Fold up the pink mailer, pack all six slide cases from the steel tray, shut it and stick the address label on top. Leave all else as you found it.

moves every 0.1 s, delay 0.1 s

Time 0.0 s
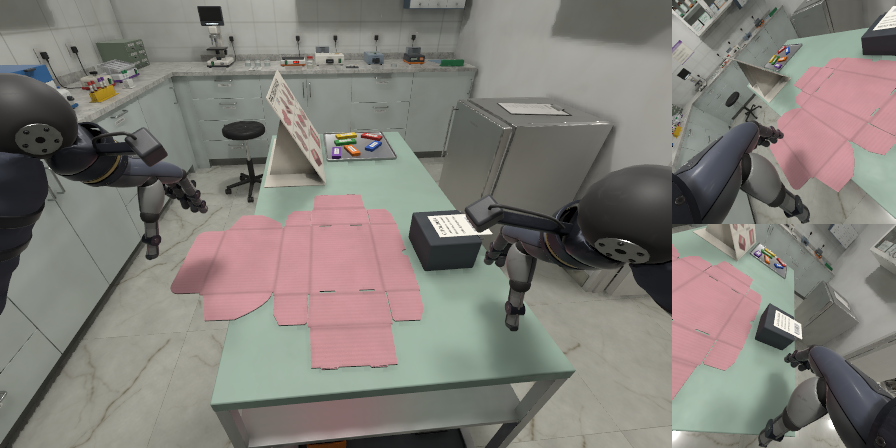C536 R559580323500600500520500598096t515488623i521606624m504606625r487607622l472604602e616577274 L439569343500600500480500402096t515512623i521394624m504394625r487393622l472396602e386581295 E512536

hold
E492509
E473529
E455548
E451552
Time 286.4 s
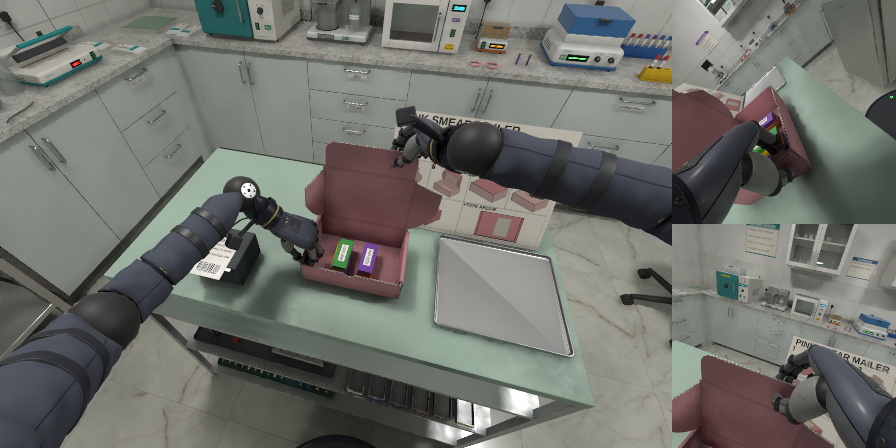C549 R531594378460585534524474594015t515533623i523562625m506563624r490540565l479539559e613560296 L482650352511599500403511522004t515464624i523445625m506445625r490458555l478458551e417605293 E500549

R500503506t500496501
R500503506m500501501
R500503505
hold
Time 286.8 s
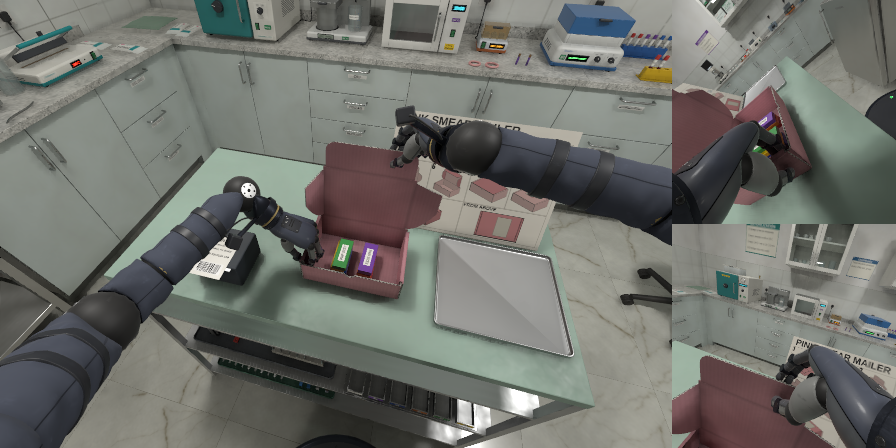C549 R531594379460585534524474594022t515529624i523565625m506566625r490540566l479539559e613560296 L482650352511599500403511522004t515464624i523445625m506445625r490458555l478458551e417605293 E500549

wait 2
Rt500505500i500497500m500494499
hold
Ri500497500m500495500
Rt500504500i500496500m500496500
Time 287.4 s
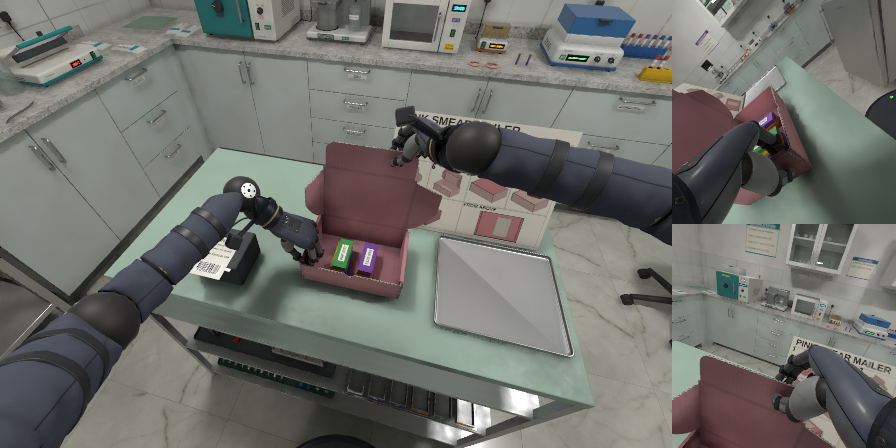C549 R531594379460585534524474594015t515532624i523563625m506561625r490540566l479539559e613560296 L482650352511599500403511522004t515464624i523445625m506445625r490458555l478458551e417605293 E500549

Rm500496500
Rt500503500i500496500m500495500
Rt500504500i500496500m500496500
Rt500504500i500496500m500495500
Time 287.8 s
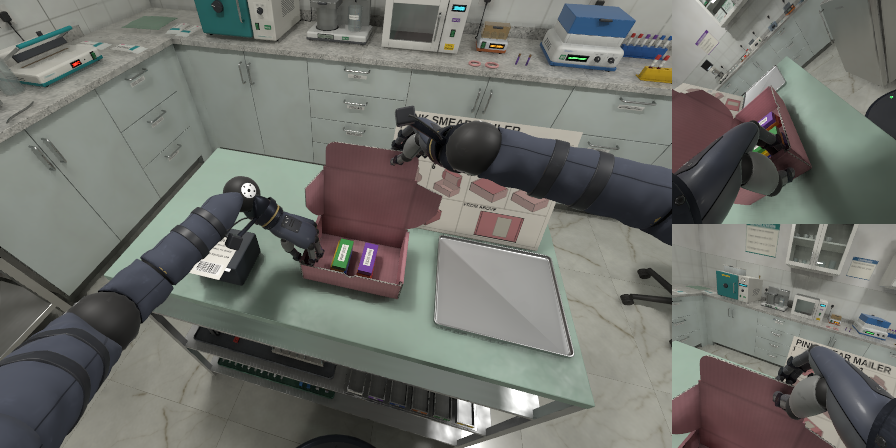C549 R531594379460585534524474594006t515536624i523558625m506555625r490540566l479539559e613560296 L482650352511599500403511522004t515464624i523445625m506445625r490458555l478458551e417605293 E500549

Rt500504500i500496500m500496500
Rt499500500i500499500m500499500
Rt500507498i499498499m500498498r500500499l500500499
Rt501513495i499495498m499495497r500500497l500500497
Rt502518493i499493497m499493496l501500497
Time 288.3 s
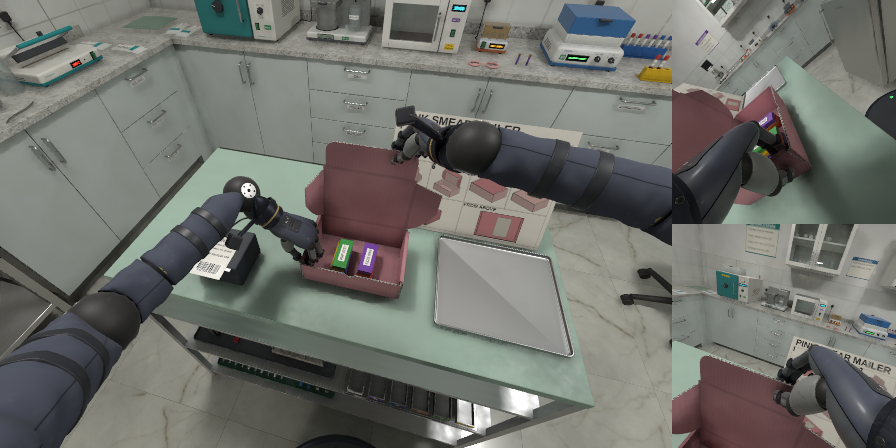C549 R531594379460585534524474594001t515539624i523556625m506553625r490540565l479539559e613560296 L482650352511599500403511522004t515464624i523445625m506445625r490458555l478458551e417605293 E500549

Rt502516494r500500497
Ri498492497m500492496r500500497l501501498
Rt501515494l501501498
Rr500500497l500500498
Rl500500498
Rr500501497l500500498
R498502497504500499500
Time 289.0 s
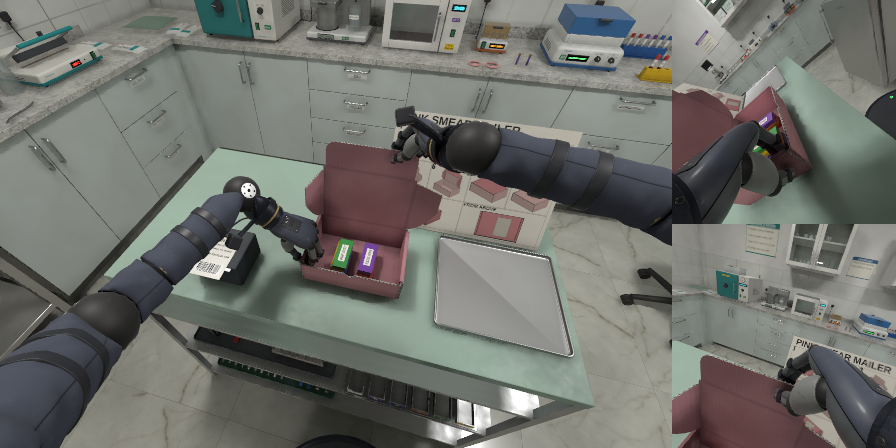C549 R531594379460585534524474594000t515540624i523555625m507552625r490540559l479540554e613560296 L482650352511599500403511522004t515464624i523445625m506445625r490458555l478458551e417605293 E500549

R496503487511500497500l500501498
R494504479516500496500r499501498e507513491
R492505477517500495500
R493507482517500495500
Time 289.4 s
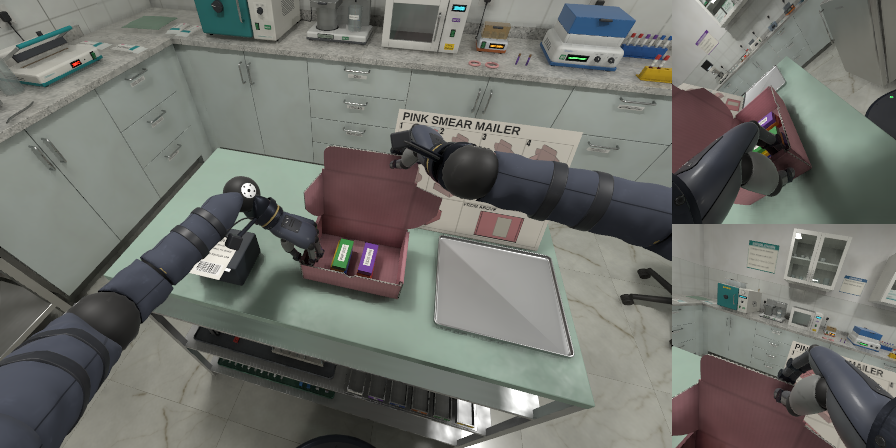C549 R530594375463582543523463590000t516540624i523555625m507552625r490541557l479541552e615564294 L482650352511599500403511522004t515464624i523445625m506445625r490458555l478458551e417605293 E500549

R496508489518500496500r500502499l500501500
R497511494518500496500
R498516497518500495500
R499522501517500495500e495521496
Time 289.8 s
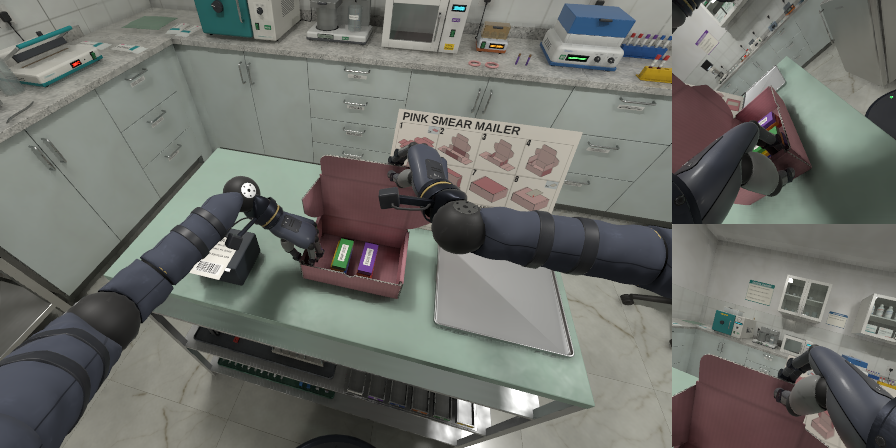C549 R528595368468568567519436574000t516541624i523556625m507553625r490543556l478542551e615572291 L482650352511599500403511522004t515464624i523445625m506445625r490458556l478458551e417605293 E500549

R500528507515500496500t499512496i498488496m498490495
R502534513512500496500t498508497
R504538519509500496500t499509497i498487496m499489495
R505538521506499497500
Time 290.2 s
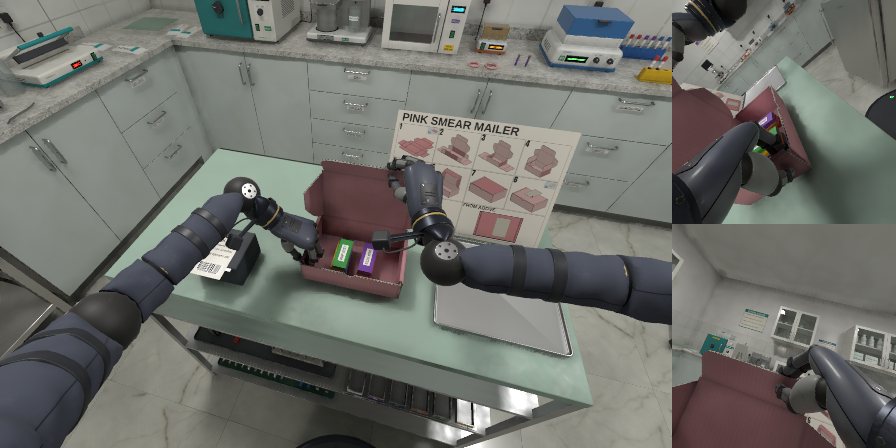C549 R529600369472550582515418555000t517547622i524560626m506557627r490543555l478542551e613581291 L482651353511599500403511521004t515464624i523445625m506445625r490458556l478458551e417605294 E500549

R505532520505499498500t501513494i499493497
R503519513500500499500
R500502504492500501500t502516493i499495498e503491503
R499490498485500503500
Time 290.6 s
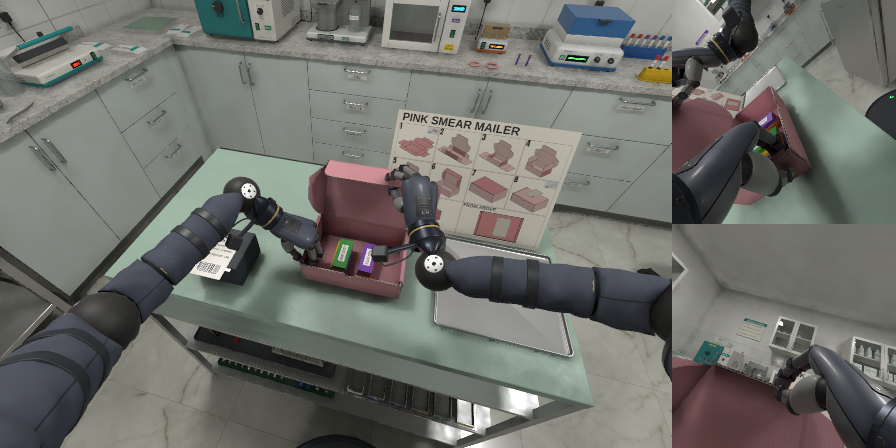C549 R530609375473543586512413547001t516542624i524556625m507559627r490543556l478542551e610586290 L482651352511599500403511522004t515464624i523445625m506445625r490458556l478458551e417605294 E500549

R498485496483500504500
R498484497484500504500
R498484498484500504500
R499489500487500503500
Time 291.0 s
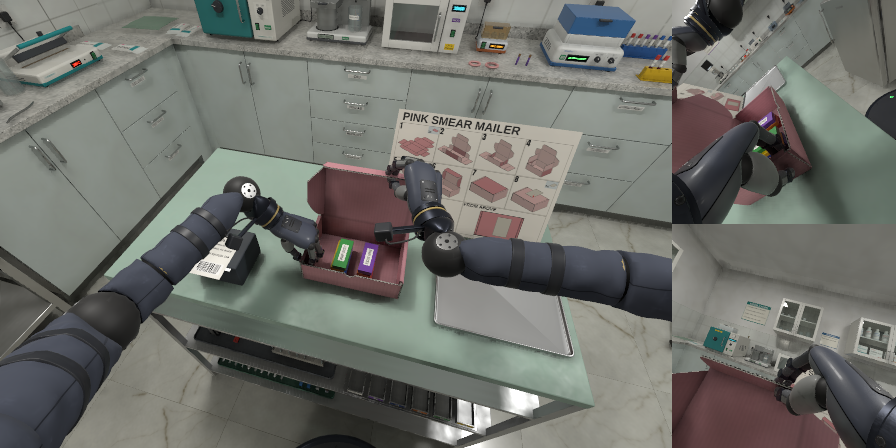C549 R529602372471558576516425564000t516543623i524556625m507557627r490543556l478542551e613578291 L482650352511599500403511522004t515464624i523445625m506445625r490458556l478458551e417605294 E500549

R499496502
hold
hold
R500501502499500500500t501508497i500497499m499495498
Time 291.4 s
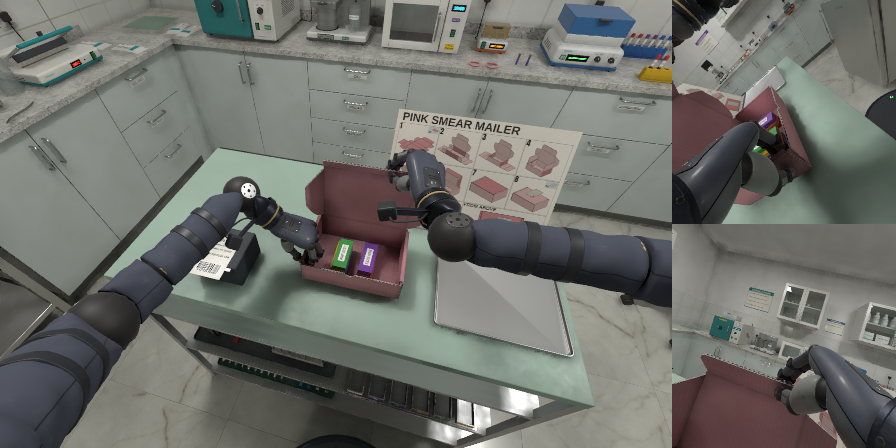C549 R529598371469565569518433572000t517543623i524556625m507556627r490543556l478542551e614575291 L482650352511599500403511522004t515464624i523445625m506445625r490458555l478458551e417605293 E500549

R500499500498500500500t500501500i500499500m500500501
R501497498498500500500t500498500i500501500m500501500
R503495495497499501500t500497500i499503500m500502499
R508489489494499502500t500497500i500504500m500504499e512485492
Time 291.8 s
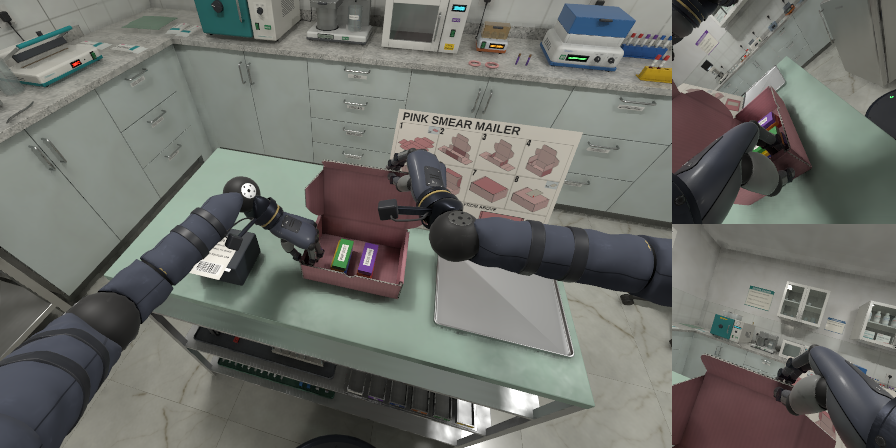C549 R529597369469567568518434573001t517541624i524557626m507557628r490543556l478542551e615574291 L482651352511599500403511522004t515464624i523445625m506445625r490458555l478458551e417605293 E500549

R515485483492500503500t499492500i500508500m500509499r500499502l500499501e518480486
R525492484489499506500t499484501i500514500m500515499r500496504l500500503e524482474
R533501488487498510500t499485501i500510500m500511499r500499505l500499504e529484463
R540508491487498512500i500506500r500499503e528485457
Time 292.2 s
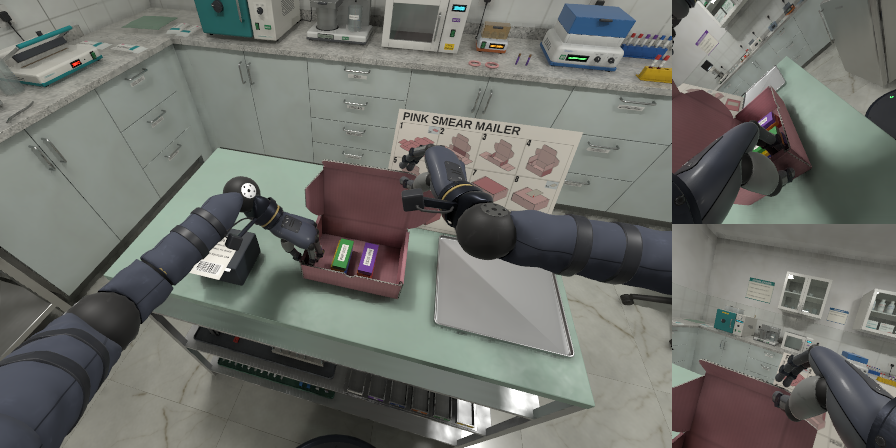C549 R534592362466571562520441579014t516535624i524564626m507564626r490542557l478541552e623567284 L482650352511599500403511522004t515464624i523445625m506445625r490458555l478458551e417605293 E500549

R543511493487498513500t499495500r500501504l501497504e526484454
R543514496486498513500l501498503
R540518499486498513500r500501503l501499503
R534526504487499513500r500500502
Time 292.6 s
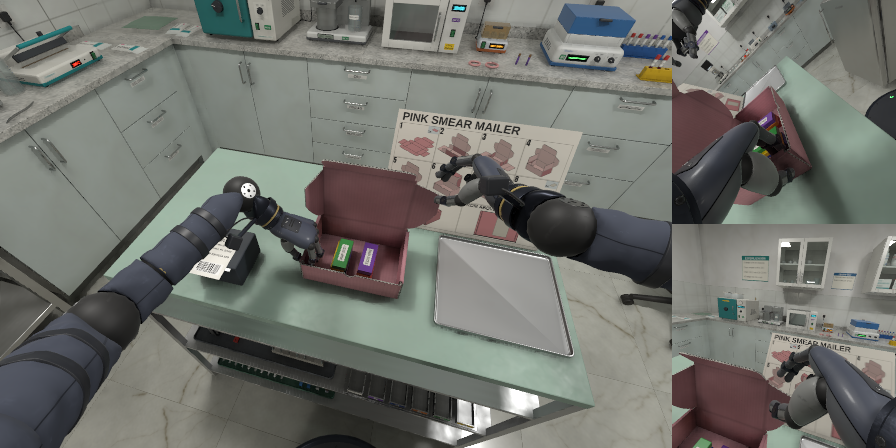C549 R553596356449574544527465590036t515522624i524572626m507573625r490541563l478539557e634560265 L482650352511599500403511522004t515464624i523445625m506445625r490458555l478458551e416605293 E500549

R528536508488500513500
R519544514490501511500r500499501l500500501
R511549518491501510500r500499501
R506550520492501509500
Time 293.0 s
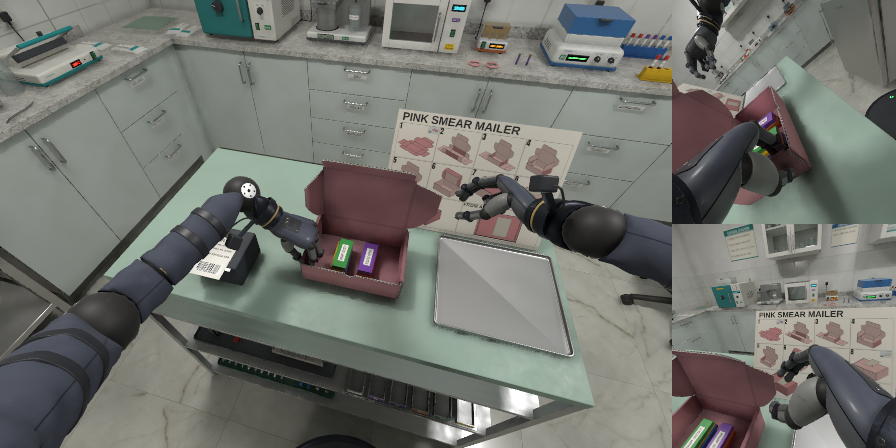C549 R564610358435569531531487594036t515522624i524572626m507573625r490541565l479539559e635560260 L482650352511599500403511522004t515464624i523445625m506445625r490458555l478458551e416605293 E500549

R505546520493502508500
R503529513495502505500
R501511506
hold
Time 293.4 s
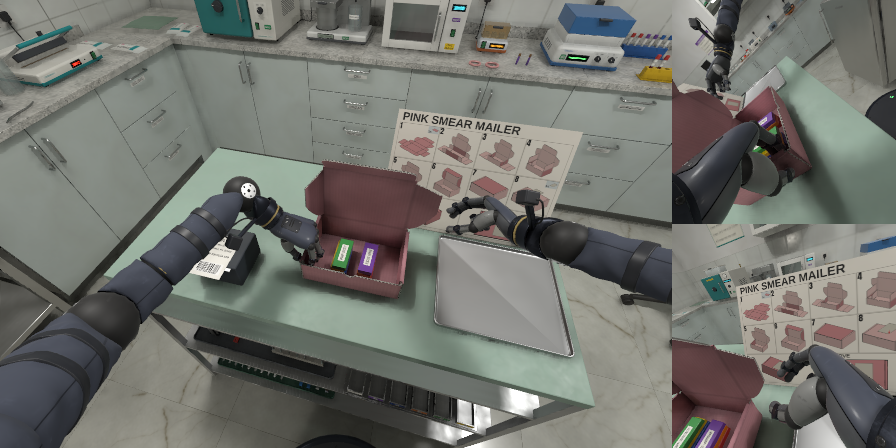C549 R566627364427564526533500594036t515522624i524572626m507573625r490540566l479539560e632567266 L482650352511599500403511522004t515464624i523445625m506445625r490458555l478458551e416605293 E500549

R500501503500500499500
hold
R497502503
R484502506
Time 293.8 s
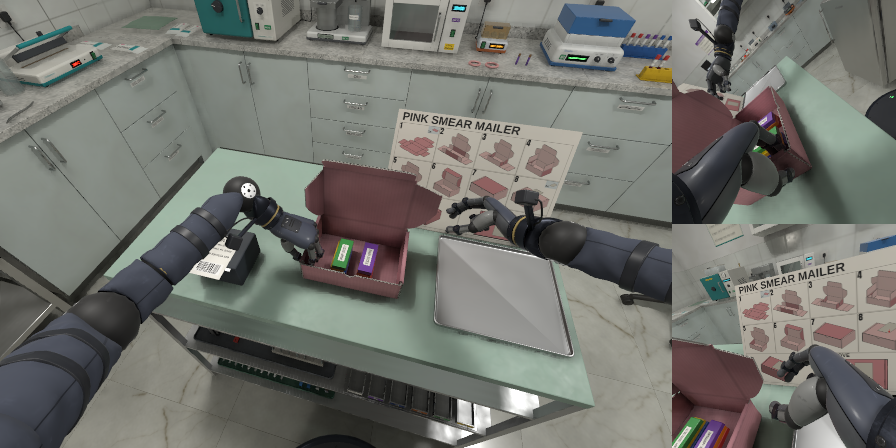C549 R566627364428564526533500594036t515522624i524572626m507573625r490540566l479539560e632567267 L482650352511599500403511522004t515464624i523445625m506445625r490458555l478458551e417605293 E500549

R472502508499499500500e492507515
R473501503499500500500e494507510
R482502495500502500500e498509499
R488503487500504500500
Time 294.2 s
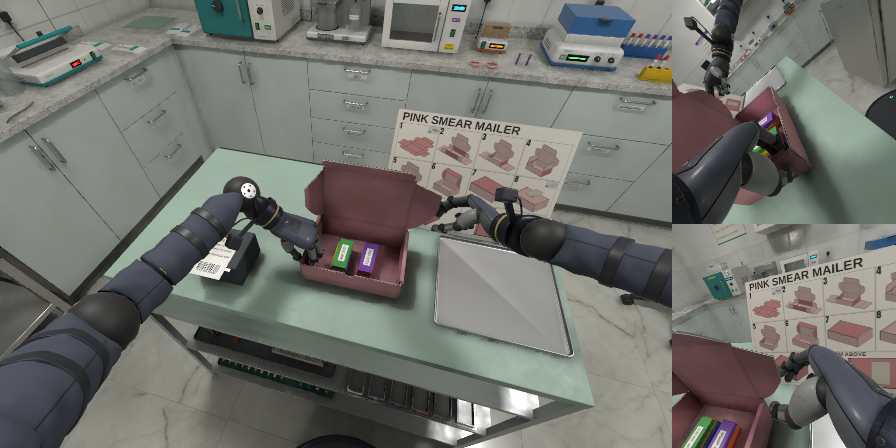C549 R558627365428564525533500595036t515522624i524572626m507573625r490540566l479539560e630570271 L482650352511599500403511522004t515464624i523445625m506445625r490458555l478458551e416605293 E500549

R490503483500506500500
R488504483500508500500
R486504484499509500500i500497499
R483504486499509500500i500496499
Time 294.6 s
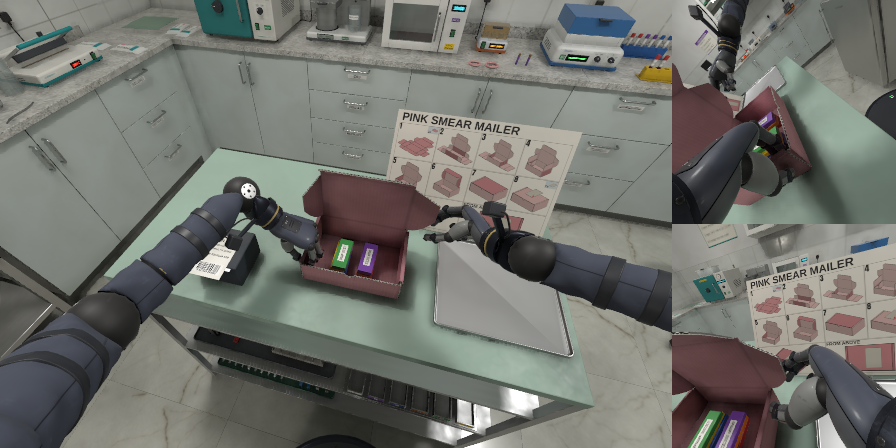C549 R553628358431565532542499591038t515522624i524575626m507573625r490540566l479539560e630575266 L482651352511599500403511522004t515464624i523445625m506445625r490458555l478458551e416605293 E500549

R480504488500509500500m499499500
R477502491500509500500i499495499m500499500
R475501495499510501500i499494499
R474500501499510501500e481520520
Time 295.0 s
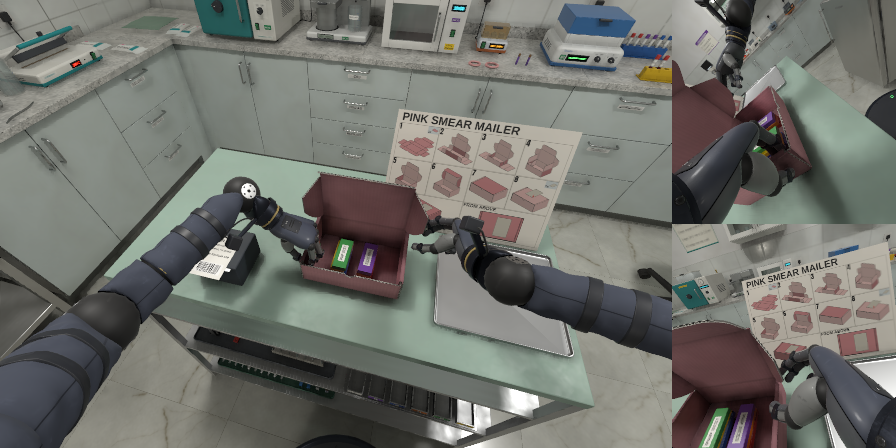C549 R546628352436565542554499584037t515522624i524575625m506572625r490540566l479539560e627582267 L482651352511599500403511522004t515464624i523445625m506445625r490458555l478458551e416605293 E500549

R475500506500510500500i500493499
R476500510500510500500
R478501513499511500500i500495500
R480501516499514500500i500497500
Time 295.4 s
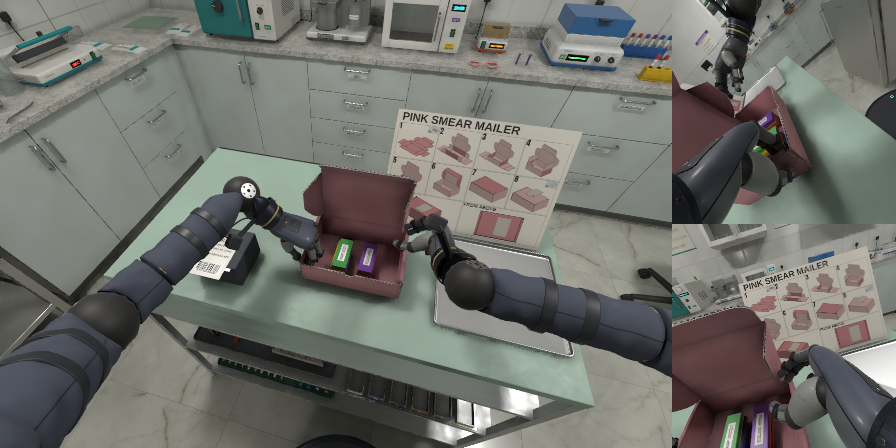C549 R537627353442564551566500575035t515522624i523571625m507572625r490540566l479539560e618591275 L482650352511599500403511522004t515464624i523445625m506445625r490458555l478458551e416605293 E500549

R483501516499513499500i500499500
R495502506499502499500
R510501495500491500500i501501500e521485488
R521502488500486500500i501502501
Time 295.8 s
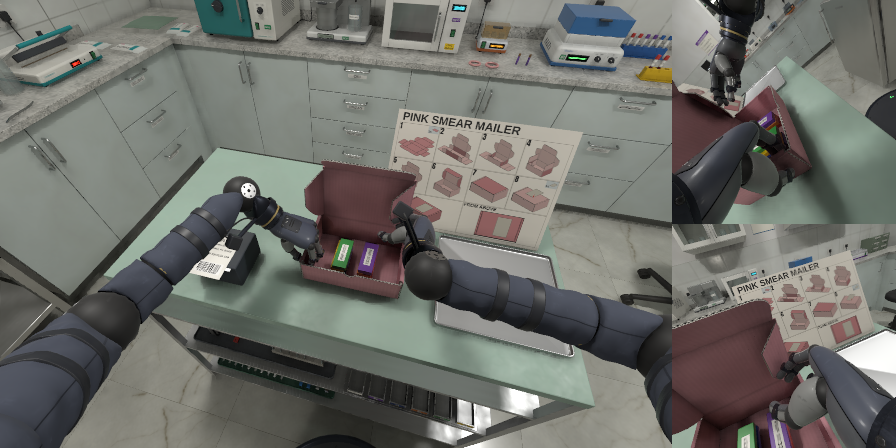C549 R531627357451564559577500564034t515521624i523568625m507572625r490540566l479539560e609597282 L483650352512599500403511522004t515464624i523445625m506445625r490458555l478458551e417605293 E500549

R526503488500485500500i501503501
R529503490499486500500i500503501
R531501492499488500500i500502500 L498517499
R533500489500490500500
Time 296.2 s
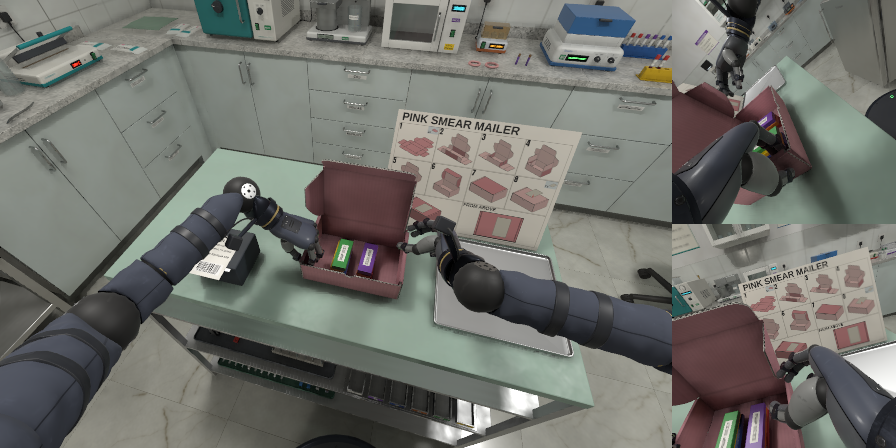C549 R541627351440564548562500578035t515521624i524571626m507572625r490540566l479539560e623587270 L482651352511599500403511522004t515464624i523445625m506445625r490458555l478458551e416605293 E500549

R532499485500492500500
R520499490
R507500499
R500502503499500500500
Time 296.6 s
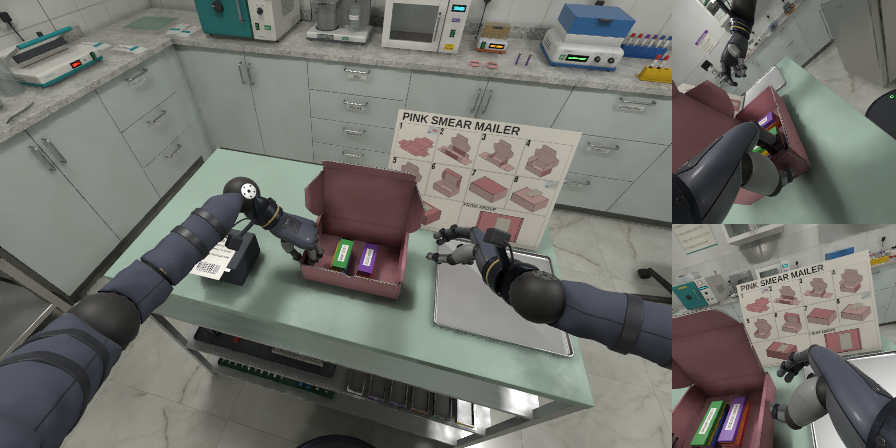C549 R553626345435564541553499585036t515521624i524572626m507572625r490540566l479539560e633575258 L482651352511599500403511522004t515464624i523445625m506445625r490458555l478458551e416605293 E500549

hold
hold
L498513500498500501500
L498509500
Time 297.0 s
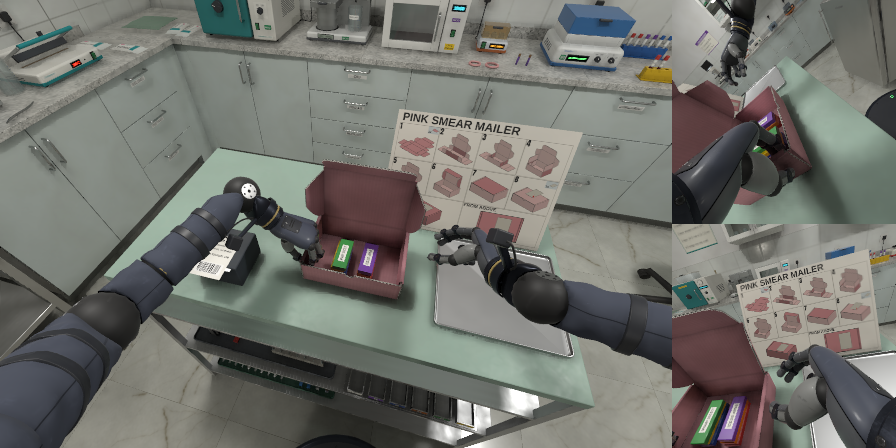C549 R553626344435565540553500585036t515521624i524572626m507572625r490540566l479539560e633575258 L482651352511599500403511522004t515464624i523445625m506445625r490458555l478458551e417605293 E500549

L498505501499500500500
L498502501500500499500
L499502501
L499502501
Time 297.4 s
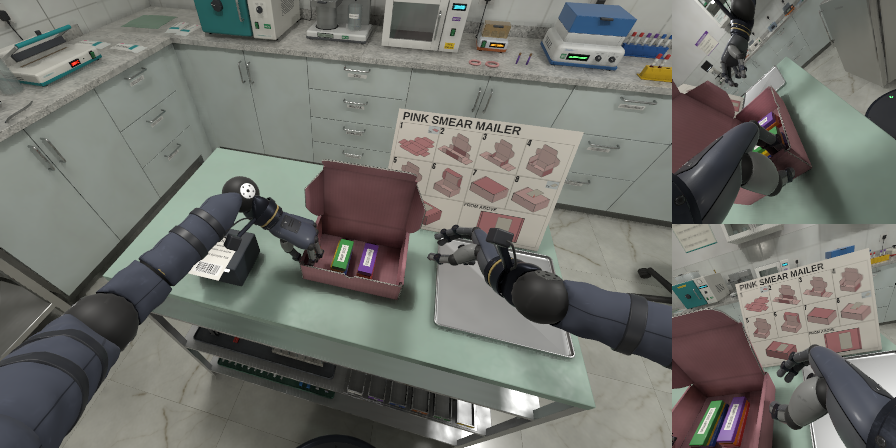C549 R553626344435565540553500585036t515521624i524572626m507572625r490540566l479539560e633575257 L482650351512599500403511522004t515464624i523445625m506444625r490458556l478458551e416605292 E500549

hold
hold
R508500511501495504500t500505500i500494500m500495500 L500501501t501490497i499505498m500506497r500499500
R516500521502489507500 L500498500500500501500t499500500i500500501m500501500r500500499
R522500526503487508500t500505500i500494500m500495500 L500489498499501502500t500501500i500499500m500499500r500501500
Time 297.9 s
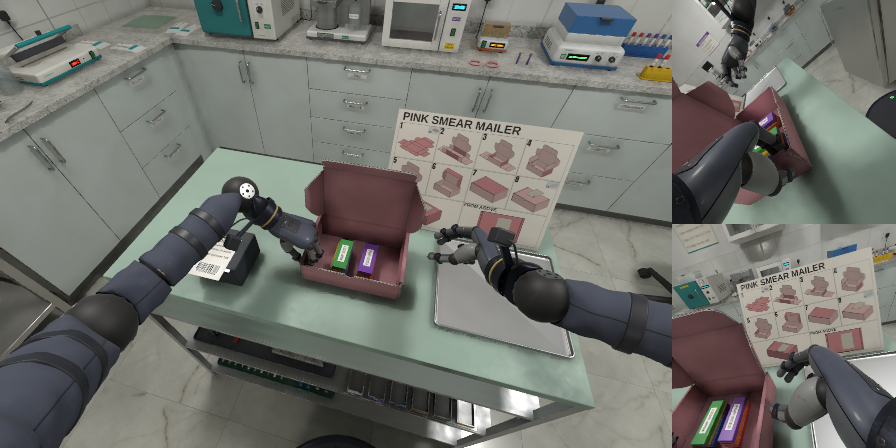C549 R554626346433563539550501586034t515523624i524571626m507571625r490540566l479539560e633574257 L482650351512599500403512522005t515464624i523444625m506444625r490458556l478458551e416605292 E500549

R522500527503487509500i499497499m500498499 L501477497497501503500t500502500i500497500m500497500r500501500
R520499528503488509500t501514497i499492498m499493498r500500498l500501498 L498462499496498504500t500503499i500496499m500496499
R514498530503489508500t500503499i500498499m500498499r500500501l501500500 L494454503496493504500t500506500i500493500m500492500r500500502l500501501
R496499530502492505500t501510497i499496499m500495498r500500499l501500499 L489465506493488502500t500505500i500494500r500501503l501503503
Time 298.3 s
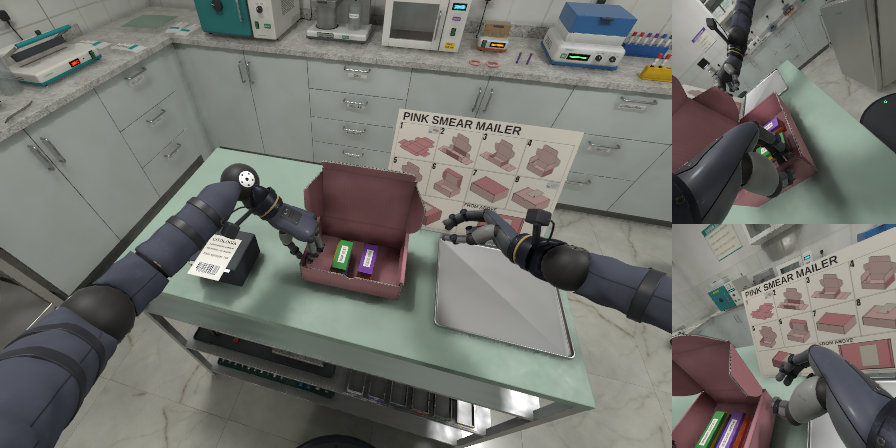C549 R563626357419552527533502595019t515530624i523563625m506565624r490540565l478539559e633572258 L482641350508600497403508521011t515467624i523441625m506441625r490459556l478458551e415601294 E500549

R481500528501496502500t500494501i500504501m500503501r500500501l500500501 L485481508490486501500m500496500r500501507l500502505
R483501517500498501500t500494502 L483492509488485500500
R493501505 L483495509489485499500l500500502e492494501
L483496508489485499500r500500502l501500502
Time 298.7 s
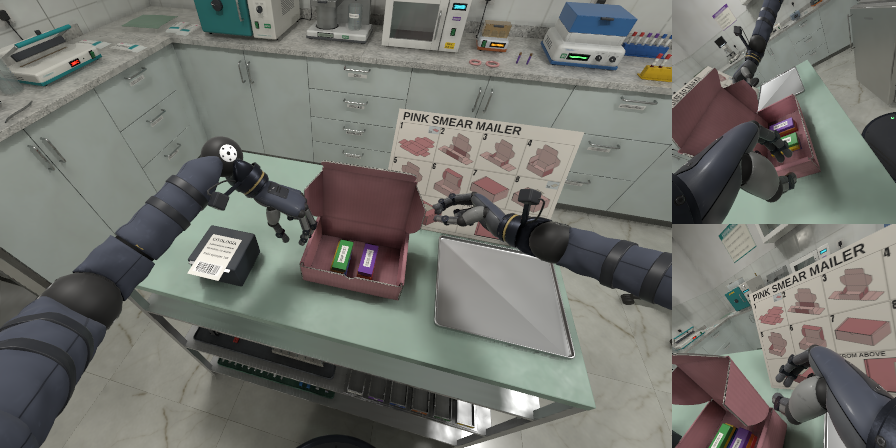C549 R559626367414547520524502597018t515531623i523564625m506564625r490540565l479539559e629572269 L476630353507599485400507500022t515472624i523435625m506435625r490460562l478461556e412597295 E500549

L484496508489485499500r500500502
L484496509489485498500r500500502l501500502
L483497509489485498500r500500502l500500502
L484497510489485498500
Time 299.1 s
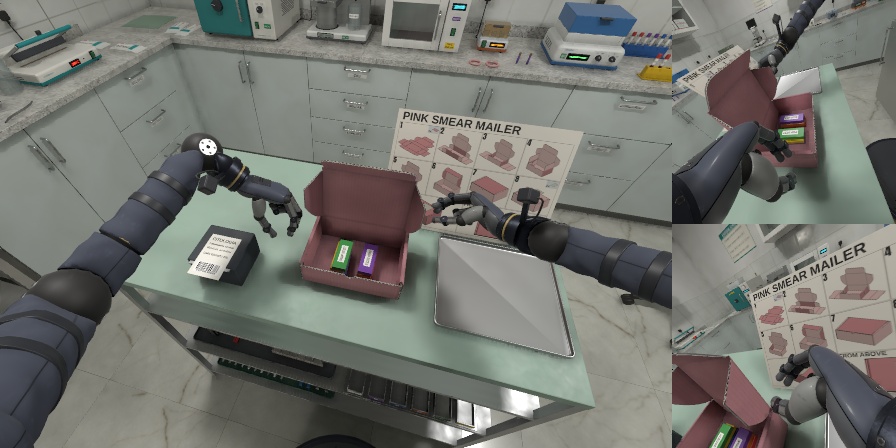C549 R558625367414547520524502597022t515528625i523565625m506565625r490540566l478539560e629572270 L470628356513595473402508479022t515472624i523435625m506435625r490460565l479461557e409595296 E500549

L486497511489485498500l500500501
L487496510490485498500
L488497510490485497500
L492499513490485495500
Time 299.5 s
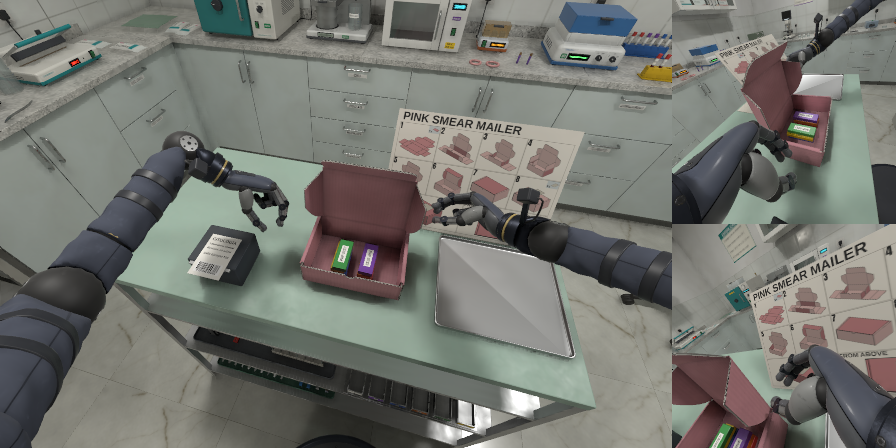C549 R558625367414547520524502597022t515528625i523565625m506565625r490540566l478539560e629572270 L463626361526588460411505454022t515472624i523435625m506435625r490460566l479461559e407594296 E500549

L496500516491485494500
L498501517492485494500
L499501517492485493500
L501501517492485493500
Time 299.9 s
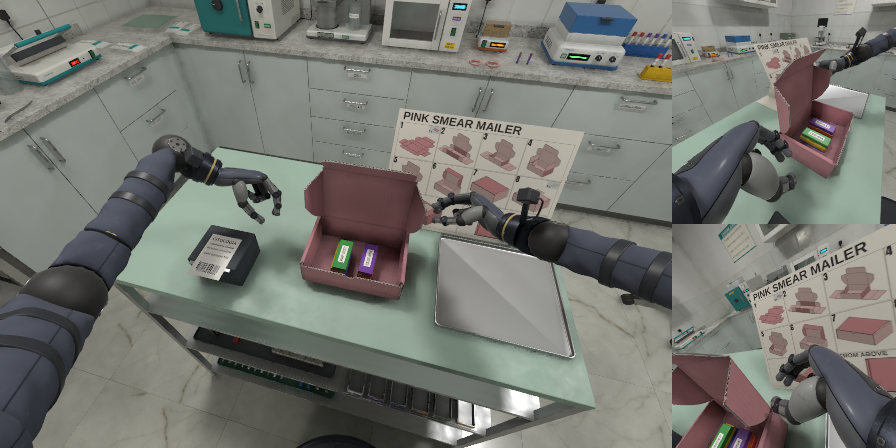C549 R558625367414547520524502597022t515528625i523565625m506565625r490540566l478539560e629572270 L461625366540580456423504437022t515472624i523435625m506435625r490460566l479461559e409594296 E500549

L502501518492485492500
L503502519493485492500
L504502519494485492500
L505502518494485491500
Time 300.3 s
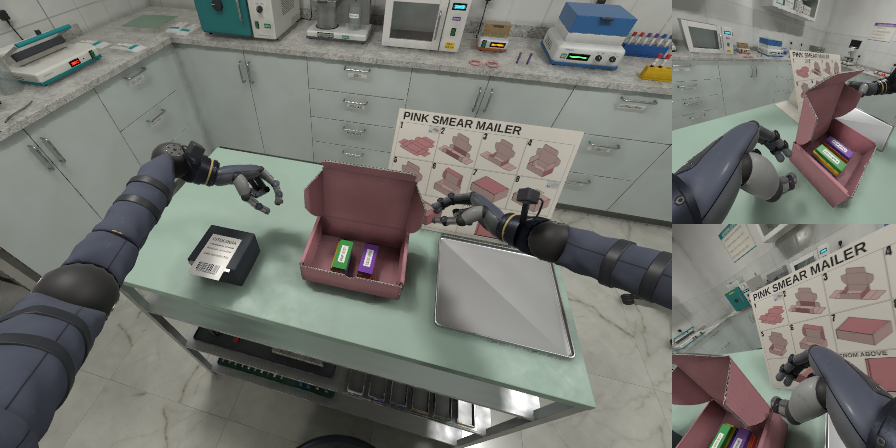C549 R558625367414547520524502597022t515528625i523565625m506565625r490540566l478539560e629572270 L462625374559569458440503420022t515472624i523435625m506435625r490460566l479461559e412594298 E500549

L506502518493484491500
L508502518493484491500
L511502517494485492500
L524502512495488494500
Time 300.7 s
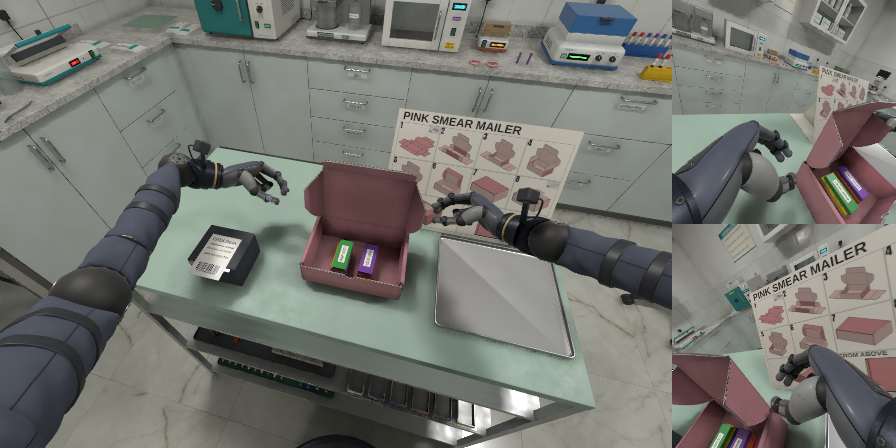C549 R558625367414547520524502597022t515528625i523565625m506565625r490540566l478539560e629572270 L466625384578555469463501407022t515472624i523435625m506435625r490460566l479461559e415597298 E500549

L536502506497492495500
L526500502499496497500e507506498
L509500500
L500499500500499500500
